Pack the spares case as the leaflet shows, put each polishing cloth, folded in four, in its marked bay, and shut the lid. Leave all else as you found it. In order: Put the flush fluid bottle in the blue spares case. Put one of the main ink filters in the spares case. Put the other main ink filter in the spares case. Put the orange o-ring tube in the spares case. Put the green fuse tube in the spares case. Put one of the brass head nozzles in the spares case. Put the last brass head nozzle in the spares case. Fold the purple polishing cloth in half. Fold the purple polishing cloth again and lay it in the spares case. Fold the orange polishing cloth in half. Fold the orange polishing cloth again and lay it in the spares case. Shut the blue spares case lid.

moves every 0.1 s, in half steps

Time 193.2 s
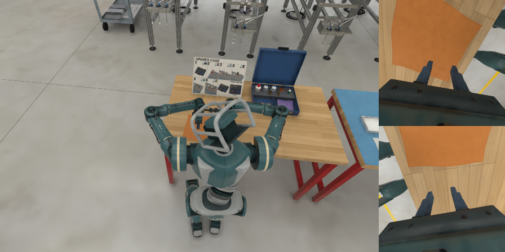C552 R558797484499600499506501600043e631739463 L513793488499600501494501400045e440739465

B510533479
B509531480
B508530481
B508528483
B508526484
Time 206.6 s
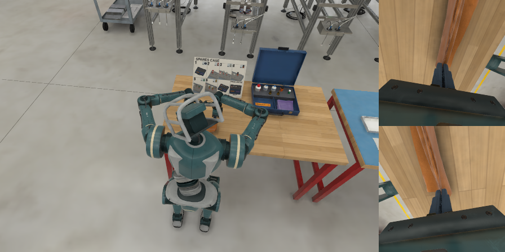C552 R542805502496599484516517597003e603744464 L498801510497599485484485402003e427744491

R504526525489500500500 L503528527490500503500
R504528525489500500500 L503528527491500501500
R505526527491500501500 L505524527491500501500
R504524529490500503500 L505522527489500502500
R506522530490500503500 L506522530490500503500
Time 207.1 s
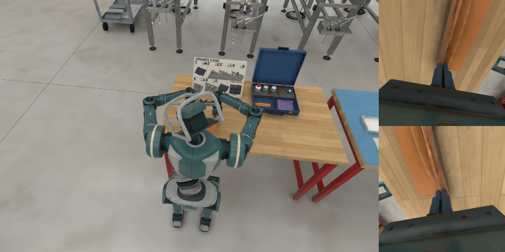C552 R543812509495596474515527595003e596748468 L499808517496597475484475405003e434748493

R506518530491500501500 L506520532491500501500
R504518529492500499500 L504518529493500502500
R504514529494500500500 L503514527496500501500
R504512525496500501500 L504510525496500501500
R503508520497500501500 L503508520496500501500
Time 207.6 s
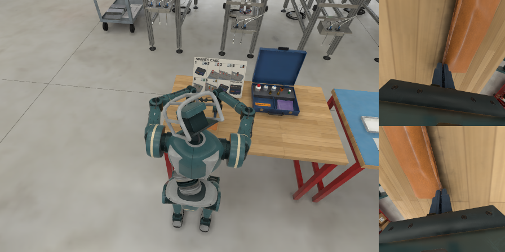C552 R544816516494594467515534593003e587751471 L500812525495595469484468406003e444751493

R504506514497500501500 L501506515497500501500
R502504507498500499500 L499504508
hold
R500500500
hold
hold
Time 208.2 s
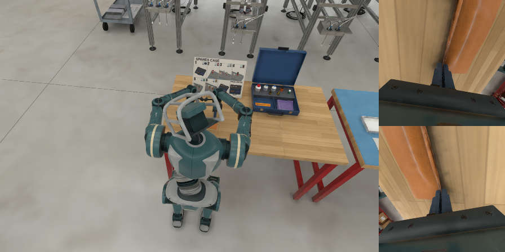C552 R544817518494594466515535592003e584752472 L500813527495595468484467407003e447751493

hold
R500498500504500499514 L500498500503500499515
R501498503509500499515 L501498503507500498500
R502498507513500498500 L501498509513500498500
R502498513516500497517 L501500515518500498527
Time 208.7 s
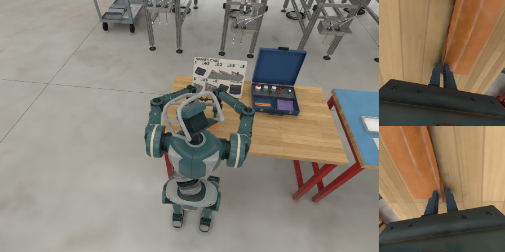C552 R545817519495596473516528595022e587751472 L500813528496597474484474405013e444751493

R503498522520500497500 L503498522520500497500
R504498529525500496509e517484495 L503496527525500496518
R504494531525500496500 L506494530525500496500
R502490530522500497505 L506490530520500497505
R504482525520500498500 L504482525518500498500
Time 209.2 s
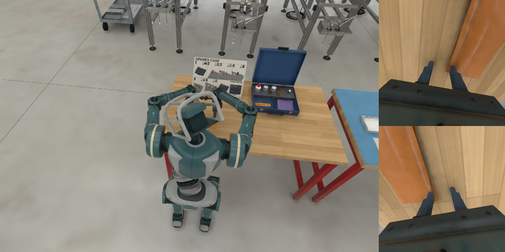C552 R546815527498600493516507598040e590748471 L502811535499600494484494402040e441748493

R504472514518500498500 L501474515518500498500e479476499
R499468502511504498500 L499474504511500498500
R498466493503508499500 L494480498
R495456485500512500500 L489482494
R492448480500516500504 L486478491500500500505
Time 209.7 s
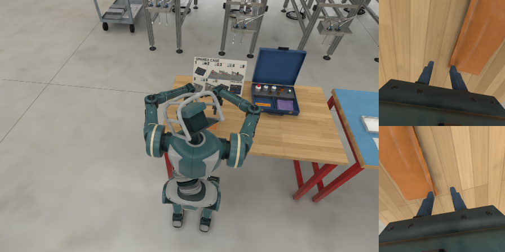C552 R545805526499600500523500597042e594743469 L500805535500600501484501401041e436744493

R486452480500522500500 L482472490
R479464482498528499500 L481470487500500500503
R480480484498532499500 L476466485
R482488490500532500500 L473462482500500500506
R484494490500532500500 L468462476500498500500
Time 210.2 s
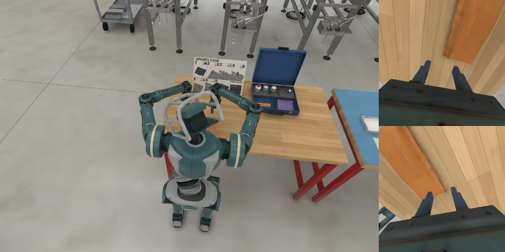C552 R541798523499600500548500588044e595739469 L494796531500600502484502401054e428740492

R482498491500532500500 L464466470497496501507
R482500491500534500500e492490504 L461472467497494501500e476492496
R481500489499534502504 L462478463500492500507e454482481
R481498489499532502500e494494504 L461480461501492498500
R479498488500532500497 L459478460498490499507e452488479
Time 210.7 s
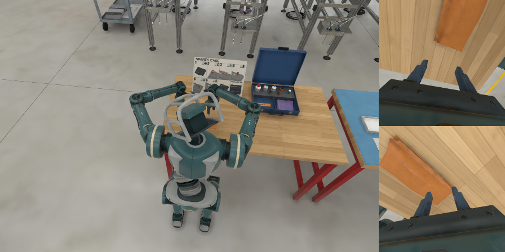C552 R536797520499600500572501569048e593739470 L484789522500600501490501400073e416736487

R478498490500532500500 L461478461500490500500
R480506491498532499500 L459488460499492502507
R482500491500532500500 L460480463500492500500
R480498491500532500500 L461478461498492499507
R480500491500532500500 L463480461498492499500
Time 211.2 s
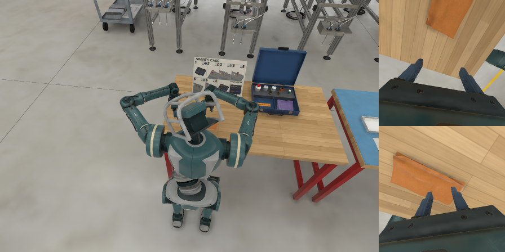C552 R531798518499600500590501544045e591738471 L473784511500600501498501400089e403734480

R480500491500534500504 L464482464499492502505
R480500491500534500500 L465484466499494502500
R481498489500532500500 L467484467498494499505
R481500489500532500497 L470486470498494499500
R478500490500532500500e488494504 L473488474500494500504
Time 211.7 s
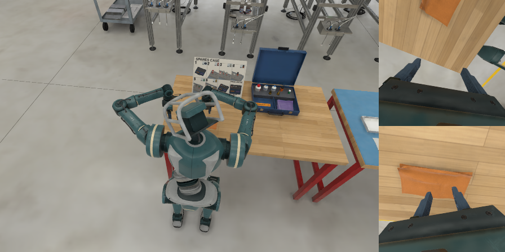C552 R526798515499600501599501515046e588738472 L464779503500600501504501400103e394734473

R480500491500530500500e488492504 L476488477500494500500
R482500491500528500500 L478490477500496500503e480492478
R486500493500524500500 L480490480499496502500
R487500493500520500500 L483492483
R489502494500518500500 L486494485498498499500
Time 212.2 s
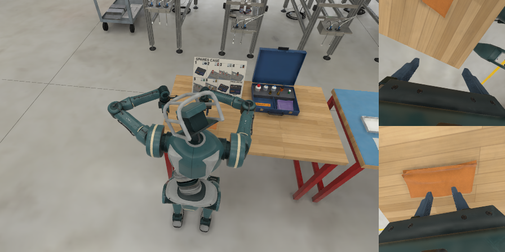C552 R522798513500600501600500492046e586737473 L459777498499600501508501400106e389732467

R491500497500514500504 L488494487500498500503
R492500497500510500500 L489494490500498500500
R494500498500508500497 L492496493500498500500
hold
L499500497
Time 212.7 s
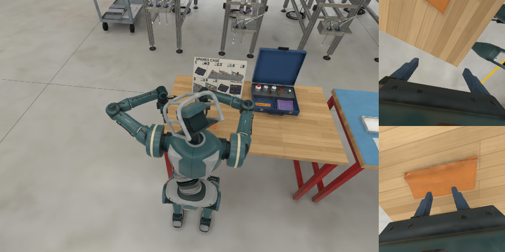C552 R520798513500600501599500484048e584737473 L457776495500600501510501400109e387732464

hold
hold
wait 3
R500510500500502500500
R500522500
R497534501500502500500
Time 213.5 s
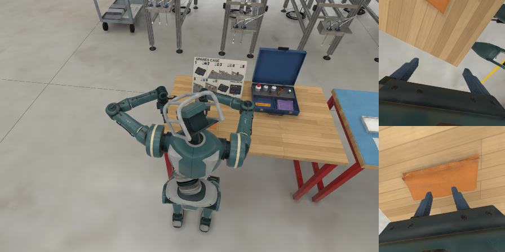C552 R520801513500600501599500483048e584738473 L457776495500600501510501400109e387733464

R497542501500502500500
R497548501500504500500
R497548501
R499544502499502502500
R500540500499502502500
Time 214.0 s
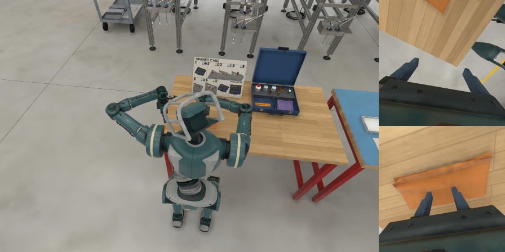C552 R520813513499600500598501481048e583745473 L457776495500600501510501400109e387733464

R502534501
R500526500
R500518500
R500512500
R500508500
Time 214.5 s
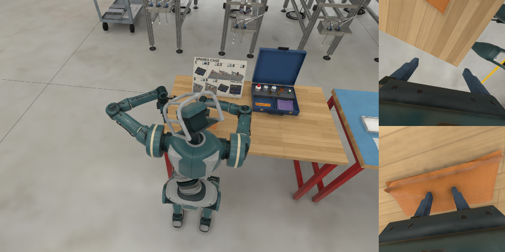C552 R520818513499600501598501481048e583748473 L457776495500600501510501400109e387733464

R500506500
hold
hold
R500504500500500500496
hold
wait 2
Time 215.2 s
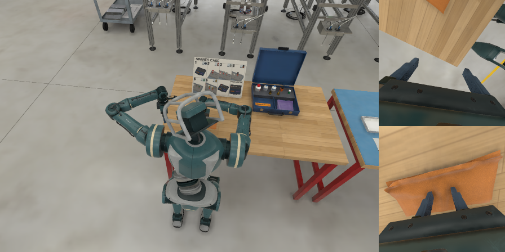C552 R520818513499600501598501481044e583749473 L457776495500600501510501400109e387733464

R500506500500500500495
hold
hold
hold
R501504498500500500495
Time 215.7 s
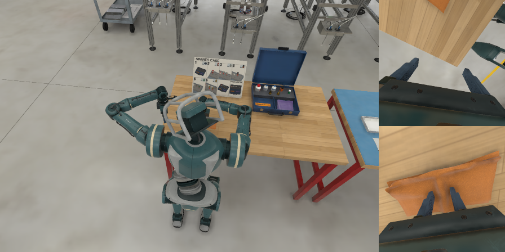C552 R520818513499600501598501481035e583749473 L457776495500600501510501400109e387733464

hold
hold
hold
R501506498498500499495
hold
hold
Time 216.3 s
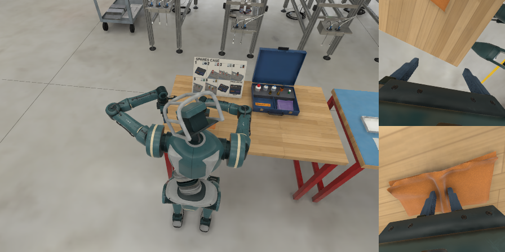C552 R520818513500600501598501481029e583749473 L457776495500600501510501400109e387733464

hold
R500504500500500500495
hold
hold
hold
R501506498500500500494
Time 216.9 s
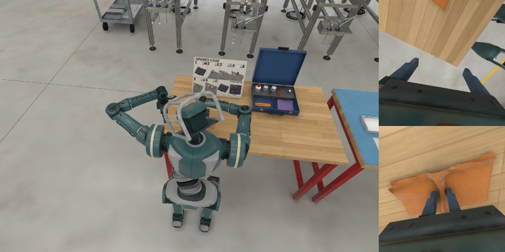C552 R520818513499600501598501481024e583749473 L457776495500600501510501400109e387733464

hold
hold
hold
R501504498498500499495
hold
hold
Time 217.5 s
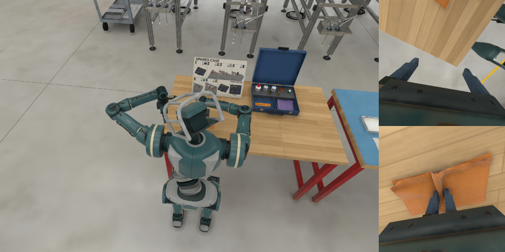C552 R520818513500600501598501481014e583749473 L457776495500600501510501400109e387733464

hold
R501506498500500500496
hold
hold
hold
R500504500498500499497
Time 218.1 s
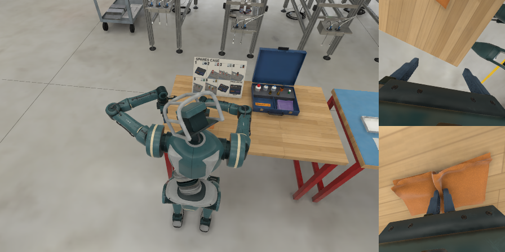C552 R520818513500600501598501481010e583749473 L457776495500600501510501400109e387733464

hold
hold
hold
R501506498499500502497
hold
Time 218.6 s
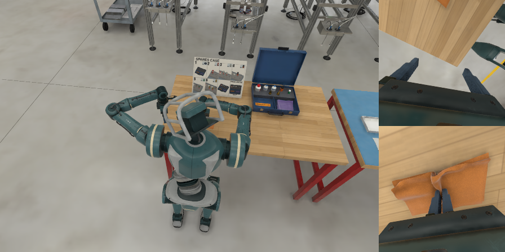C552 R520818513499600501598501481005e583749473 L457776495500600501510501400109e387733464

R498504499500500500500
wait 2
R501506498
hold
R501500498
R501490498
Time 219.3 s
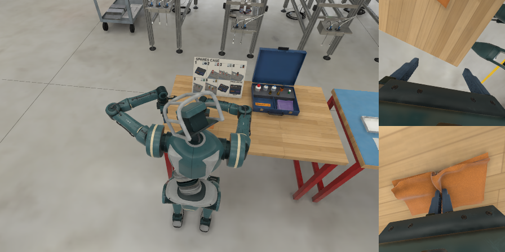C552 R520818513500600501598501481005e583749473 L457776495500600501510501400109e387733464

R500476500e504480501
R500462500
R500456500
R500452500
R500450500
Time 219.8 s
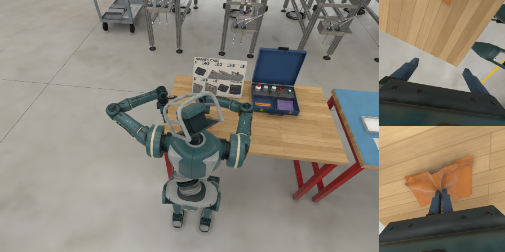C552 R520807513499600501598501481004e584743473 L457776495500600501510501400109e387733464

R500448500500498500500
R499450497 L500500500
R499450497
R500450500
R500448500e498468499
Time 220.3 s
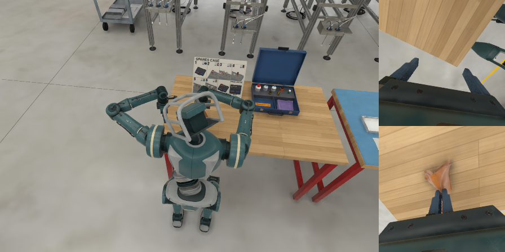C552 R520795513499600501598501481004e584737473 L457776495500600501510501400109e387733464

R499450502
R499452502
R499456502
R500460500
R500466500500498500500
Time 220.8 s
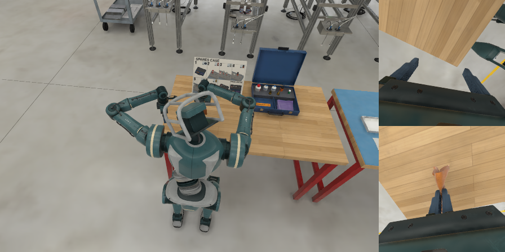C552 R520782513499600501598501482004e584730473 L457776495499600501510501400109e387733464

R500472500
R500478500
R500480500
R500486500
R500494500
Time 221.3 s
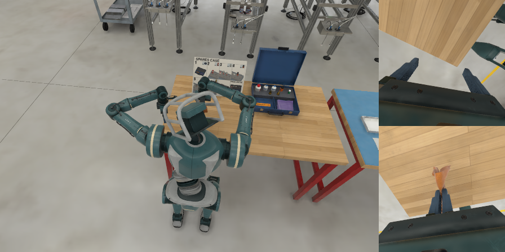C552 R519776513499600501598501482004e583728473 L457776495500600501510501400109e387733464

hold
hold
hold
hold
hold
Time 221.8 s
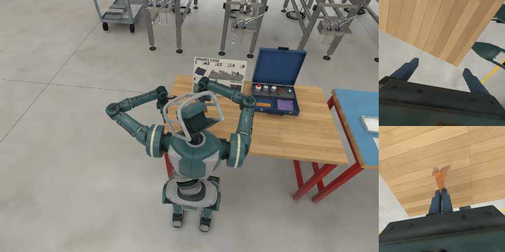C552 R519777513499600501598501482004e583727473 L457776495500600501510501400109e387733464

hold
hold
hold
hold
hold
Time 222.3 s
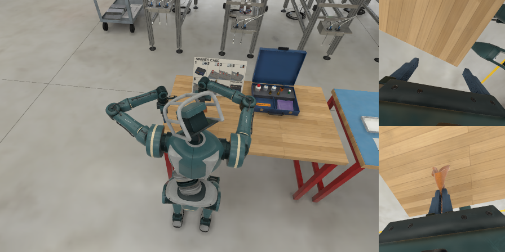C552 R520777513499600501598501482004e583728473 L457776495500600501510501400109e387733464

hold
hold
hold
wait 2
R502500501
R510500501
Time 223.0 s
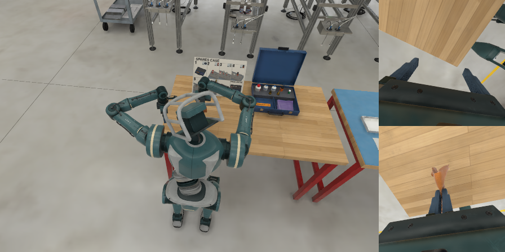C552 R520777513499600501598501482004e583728473 L457776495500600501510501400109e387733464

R522500504
R533500508
R542500508
R549500511e533496486
R557500512
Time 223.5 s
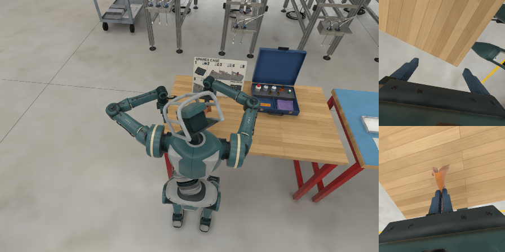C552 R529777515499600501598501482004e590728470 L457776495500600501510501400109e387733464

R565498515
R569498516
R569500516501498498500
R567500513
R567502513
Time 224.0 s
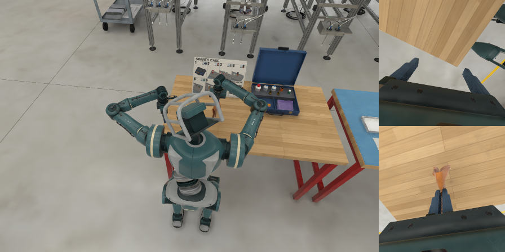C552 R547776519500600501599501483004e600729466 L457776495500600501510501400109e387733464

R569500516
R569500516e528498480
R569500514e526496482
R567500515e523500483
R567500515e520502486
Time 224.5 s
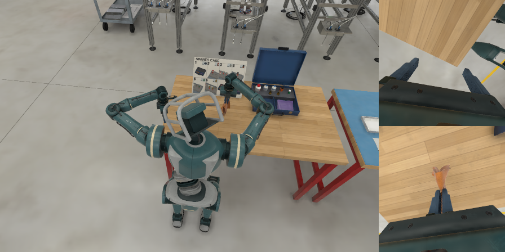C552 R565777523499600501599501483004e607729461 L457776495500600501510501400109e387733464

R567500515e518502485
R566502513e517502487
R563500514500498500500
R559498513
R555500513
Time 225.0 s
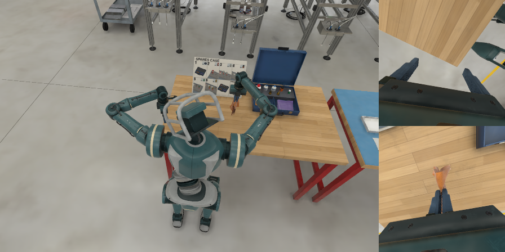C552 R582777527499600501599501484004e611730457 L457776495499600501510501400109e387733464

R549500511
R543500511
R539500510
R531500507
R528500506
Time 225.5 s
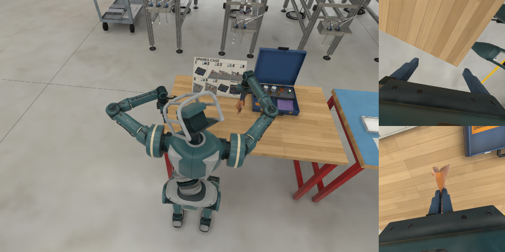C552 R593777530499600501599501484004e612730457 L457776495500600501510501400109e387733464

R524500504
R518500504
hold
R502500501
hold
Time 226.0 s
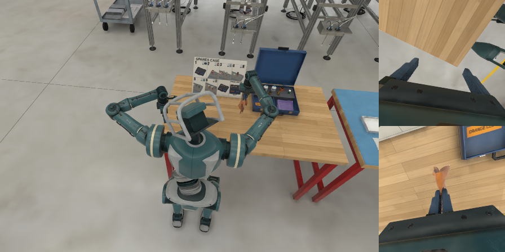C552 R597777530499600501599501484004e612731457 L457776495500600501510501400109e387733464

hold
hold
hold
hold
hold
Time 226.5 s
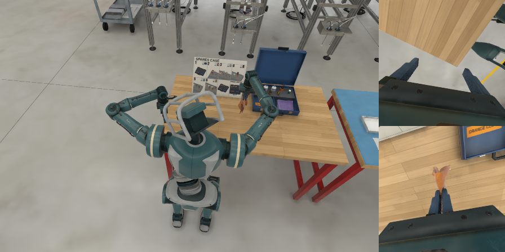C552 R597777530499600501599501484004e612731457 L457776495500600501510501400109e387733464

hold
R501500498 B500499501
R503500499 B499498503
R503500497500502500500 B499497504
R503500497 B499496505
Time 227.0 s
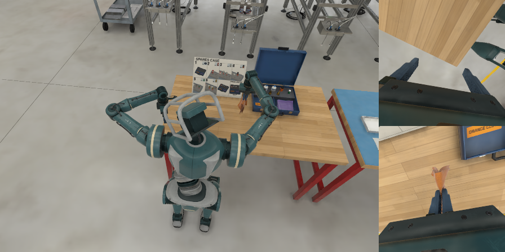C552 R597777530499600501599501484004e613731457 L457776495500600501510501401109e387733463

R503500497500502500500 B498496506
R504500495500504500500 B498495508
R505498493 B498494509
R506500496500504500500 B498493509
R506500496 B497493510
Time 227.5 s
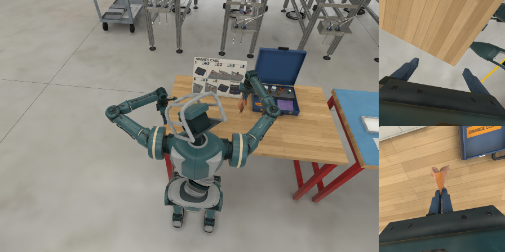C552 R597777530499600501599501484004e615731457 L457776492499600501513501401109e388733458

R507500492500504500500 B497492511
R507498492500506500500 B496491513
R509500493500506500500 B496490514
R507500492500506500500 B496490514
R508500490500506500500 B496490515
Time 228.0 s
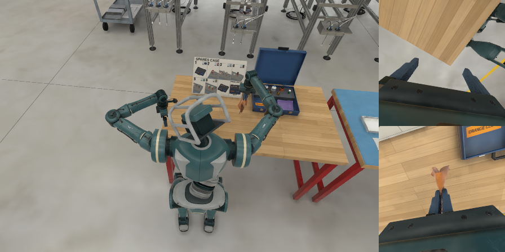C552 R597776530499600501599501484004e619731458 L457776487499600501518501402109e389733450

R510500491500506500500 B496489516
R510500491500506500500 B496488517
R510500491498508499500e508494490 B496487517
R510500489498508499500 B495487518
R512500489500508500500 B495486519
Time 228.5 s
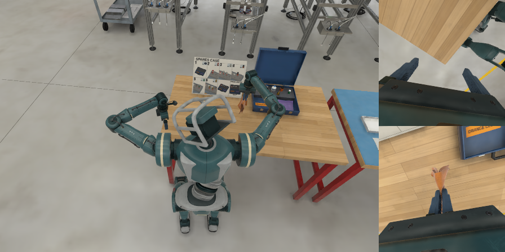C552 R597777530500600501599500484004e624730460 L457776481499600501524501403109e392733440

R513500488500508500500 B495486520
R513500488500508500500 B495486520
R511500487500508500500 B495485521
R511498487500508500500 B494485522
R513500488500508500500 B494485522
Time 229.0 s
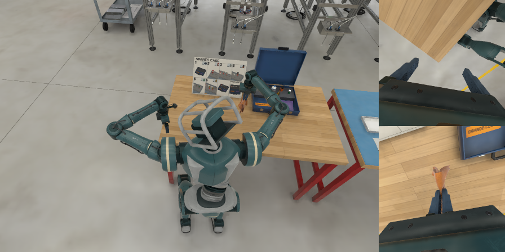C552 R597777530500600501599501484004e629731462 L458776473499600501531501405109e397733427

R513500488500508500500 B494484522
R511500487500510500500 B494484522
R514500486500510500500 B494484523
R514500486500510500500 B494484523
R513500488500510500500 B494483523
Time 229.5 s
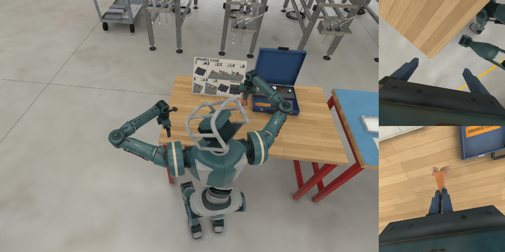C552 R598776530500600501599501483004e636731465 L460776465499600501539501408109e402733414

R513500488500508500500 B494483523
R514500486500508500500 B494483524
R514500486500510500500 B494483524
R514500486498510499500 B494483523
R514500486498510499500 B494484523
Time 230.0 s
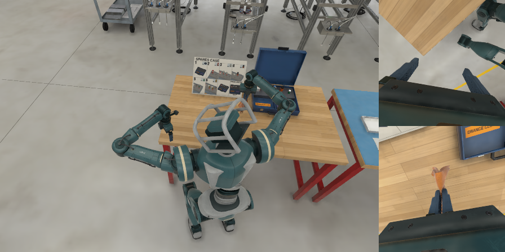C552 R598776530500600501599500483004e642732470 L463776457499600501547501412109e410733401

R513500488500510500500 B494484523
R514500486500508500500 B494484523
R514500486500508500500 B494483523
R513500488500510500500 B495484523
R513500488500510500500 B495484522
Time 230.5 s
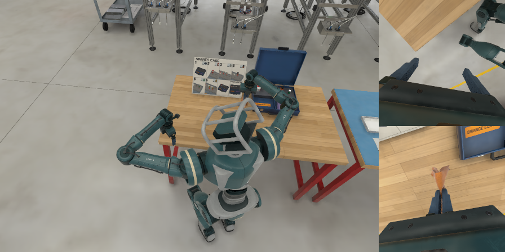C552 R598776530500600501599501483004e647732474 L466776449499600501555501416109e418733389

R511500487500508500500 B494485521
R511500487500508500500 B494485521
R511500487500508500500 B495485521
R510500489498508499500 B495485520
R512500489498508499500 B495486519
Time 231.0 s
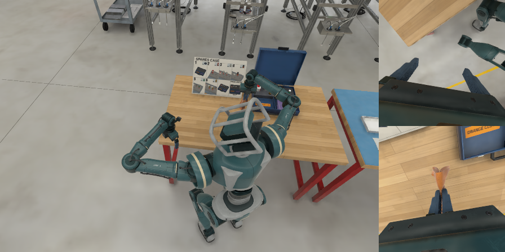C552 R598777530500600501599500483004e652733479 L469776442499600501561501421109e426733378

R512500489500508500500 B495487519
R510500489502508501500 B495487519
R510500491500506500500 B495488518
R510500491500506500500 B496488516
R510500491500506500500 B496489515
